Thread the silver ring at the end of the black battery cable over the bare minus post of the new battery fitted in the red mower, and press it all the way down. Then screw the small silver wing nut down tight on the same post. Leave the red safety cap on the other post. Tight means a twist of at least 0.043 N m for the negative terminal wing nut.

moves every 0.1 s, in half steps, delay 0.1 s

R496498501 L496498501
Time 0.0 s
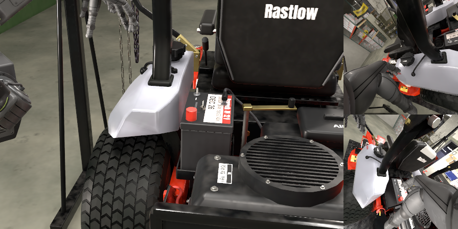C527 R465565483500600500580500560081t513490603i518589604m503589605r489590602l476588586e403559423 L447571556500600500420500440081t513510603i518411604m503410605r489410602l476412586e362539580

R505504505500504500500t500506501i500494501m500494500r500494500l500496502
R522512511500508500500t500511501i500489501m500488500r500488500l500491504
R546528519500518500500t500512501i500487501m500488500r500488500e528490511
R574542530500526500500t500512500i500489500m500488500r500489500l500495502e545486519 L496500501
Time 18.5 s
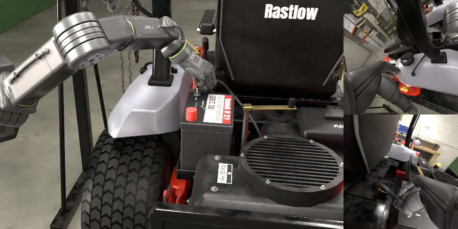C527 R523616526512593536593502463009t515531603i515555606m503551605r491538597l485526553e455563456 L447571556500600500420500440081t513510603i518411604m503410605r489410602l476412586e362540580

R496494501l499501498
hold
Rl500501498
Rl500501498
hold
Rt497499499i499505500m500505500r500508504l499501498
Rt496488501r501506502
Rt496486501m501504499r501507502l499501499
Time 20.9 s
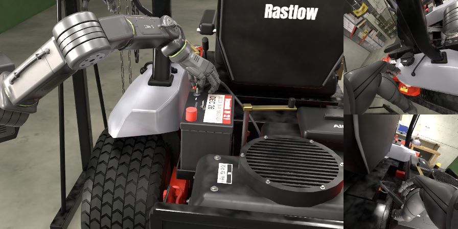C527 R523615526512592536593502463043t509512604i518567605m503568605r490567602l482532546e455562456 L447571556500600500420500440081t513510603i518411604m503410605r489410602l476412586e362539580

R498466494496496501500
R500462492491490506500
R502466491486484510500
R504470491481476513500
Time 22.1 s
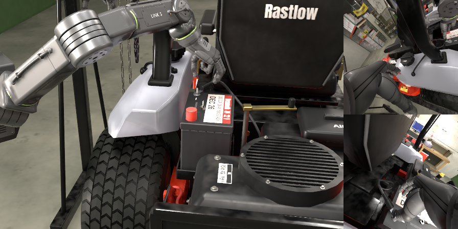C527 R524607523496597522598509480043t509512604i518567605m503568605r490568602l482532546e455562458 L447571556500600500420500440081t513510603i518411604m503410605r489410602l476412586e362539580

Rt500499501i500502501m501499500
Rt501494501i499507501m501492498r500495499
Rt502487501i497511501m501476483r500478489l500500501
Rt503483500i496516499m501471466r501468473l500500502
Rt503487499i496515497m501482467r502474460l500501503
Rt502490498m501493479l500501503
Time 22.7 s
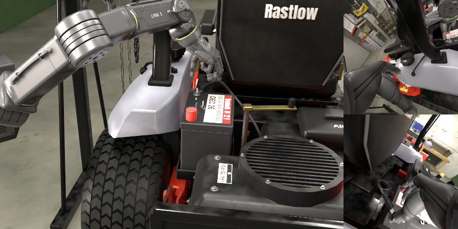C527 R524607523496597522598508480050t511499605i515580606m504543587r490545590l482532547e455562458 L447571556500600500420500440081t513510603i518411604m503410605r489410602l476412586e362539580

Ri499503499m501499490
Rm500499494r500500493
hold
Rr500501497
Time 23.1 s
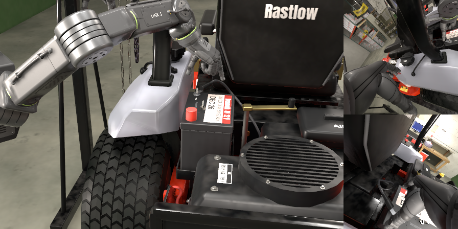C527 R524607523496597522598508480060t513490603i513588604m505537564r491533559l482533550e455562458 L447571556500600500420500440081t513510603i518411604m503410605r489410602l476412586e362539580

Rr500500499
R496500493498500499500t500509500i500495501
R494504477491498498500t500513496i500490498
R491512453483496498500t500515489i500489495
R486522427473494499500t500512488i500488488
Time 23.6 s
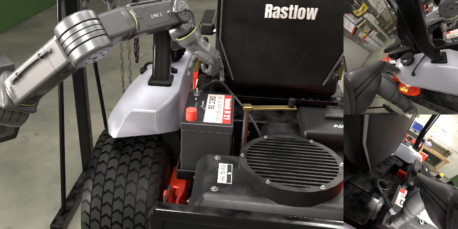C527 R524607522497598521598508480049t513498603i513583605m505537562r491533556l482533550e455562458 L447571556500600500420500440081t513510603i518411604m503410605r489410602l476412586e362539580

R485528407466492497500t500511491i500489489
R482532395462492498500t501511496i501490493
R484530401462492498500t501509498i501490497e480504458
R486524419468492498500t501505499i501495499e479492475
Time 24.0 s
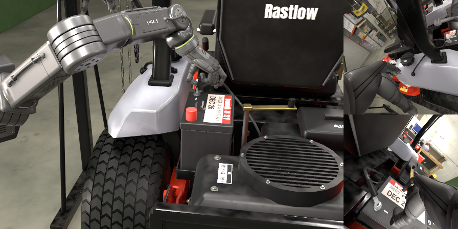C527 R523611508498600505598503483026t513514591i513567592m505537562r491533556l482533550e453563451 L447571556500600500420500440081t513510603i518411604m503410605r489410602l476412586e362539580

R489516445477494500500t500501500i500495500e480486489
R492508471i500497500
R494502487494500500500t500500501
Rt500502500i500499500
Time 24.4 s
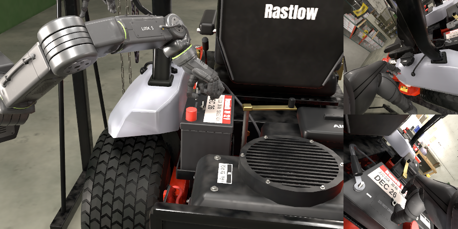C527 R522615497499600491599500486017t514518591i514560591m505537562r491533556l482533550e449562447 L447571556500600500420500440081t513510603i518411604m503410605r489410602l476412586e362539580

Rt500502499i500496499r500500499
Rt500502499i500499500
Rt500503499i500497499
R494506502t500501500i500501500
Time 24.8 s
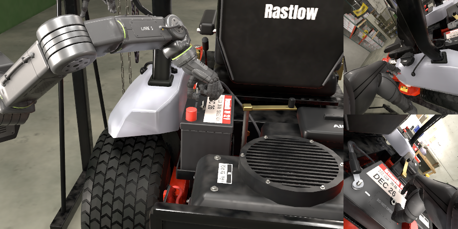C527 R522615497499599490599500486014t514520590i514557591m505536562r491533556l482533550e449562447 L447571556500600500420500440081t513510603i518411604m503410605r489410602l476412586e362539580

R494518500
R494528500t500499501
R494530500i500501501
R496524499500498500500
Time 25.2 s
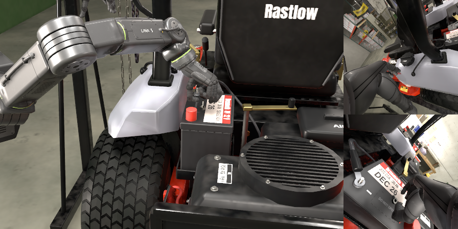C527 R521617497499599490599500486013t514521590i514558591m505536562r491533555l482533550e449562447 L447571556500600500420500440081t513510603i518411604m503410605r489410602l476412586e362539580

R496516499
hold
hold
hold
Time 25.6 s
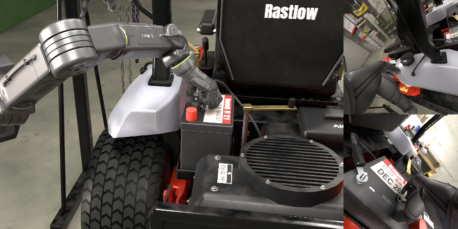C527 R521621496499599490599500486014t514521591i514559592m505536562r491533555l482533550e450563446 L447571556500600500420500440081t513510603i518411604m503410605r489410602l476412586e362539580

hold
R496500501t501505500i501495500
R497502503
Ri500495500
Ri500495500
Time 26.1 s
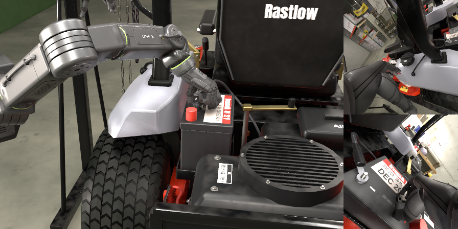C527 R521621497499599490599500486009t514524591i515555592m505536562r491533555l482533550e450563446 L447571556500600500420500440081t513510603i518411604m503410605r489410602l476412586e362539580

Rt500501500i500495500
Rt500501499i501495500
Rt500503500i501495501
Rt500499500i500500501
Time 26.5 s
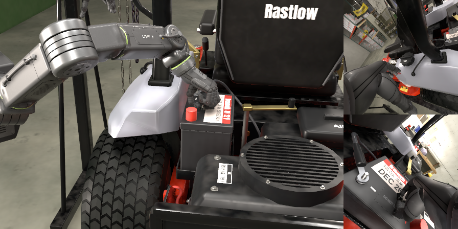C527 R521621497499599490599500486005t515526591i515550591m505536562r491533555l482533550e450563447 L447571556500600500420500440081t513510603i518411604m503410605r489410602l476412586e362539580

Rt500501499i500499499
Rt500503498i500498498m500500497r500500498l500500498
Rl501500498
Rt500504498i500496499r500500497
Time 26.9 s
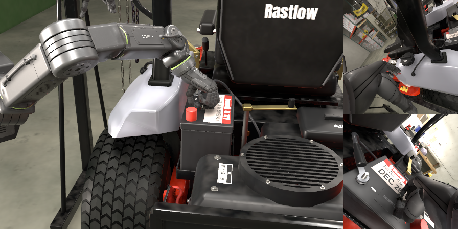C527 R521621497499599490599500486004t515526590i516549591m505536562r491533555l482533550e450563447 L447571556500600500420500440081t513510603i518411604m503410605r489410602l476412586e362539580

R496498499t501504499m500500497l501500498
Rr500500498
Rm500500497r500500498l500500498
Rm500500497r500500498
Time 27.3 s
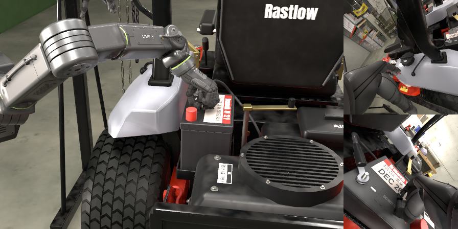C527 R521621497499599490599500486003t515527590i515548591m505537557r492533552l483533547e450563446 L447571556500600500420500440081t513510603i518411604m503410605r489410602l476412586e362539580

hold
hold
R496490501m500501499r500501499l500501499
R496478501
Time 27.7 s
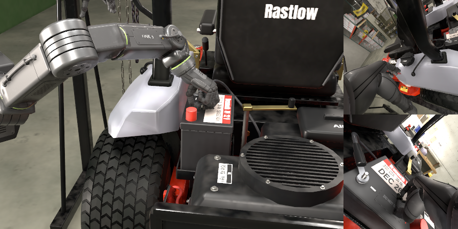C527 R521621497499599490599500486003t515527590i515548591m505537555r492533550l482533545e450563446 L447571556500600500420500440081t513510603i518411604m503410605r489410602l476412586e362539580

R495462505500498500500
R493452514500492500500
R490458534500480500500r500501499l500501499
R490470555499468498500
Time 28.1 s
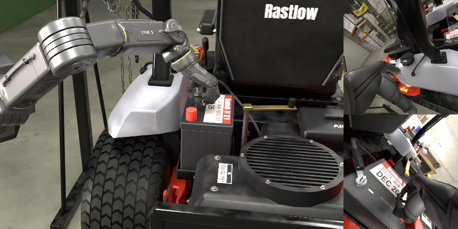C527 R521617497499599490599500488003t515527590i515548591m505538554r492534550l482534544e449562447 L447571556500600500420500440081t513510603i518411604m503410605r489410602l476412586e362539580

R490484569500458500500
R490492577500454500500
R488494580500452500500
R488496578500454500500
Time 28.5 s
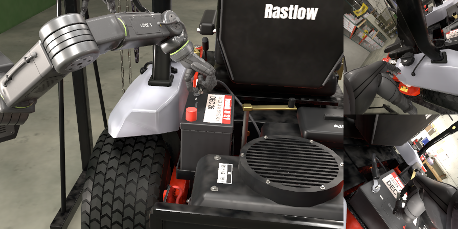C527 R520613507501599489600500507003t515527590i515548591m505538554r492535549l482535544e450562449 L447571556500600500420500440081t513510603i518411604m503410605r489410602l476412586e362539580

R488500563502462499500
R492504546502472499500
R493504527502482499500
hold
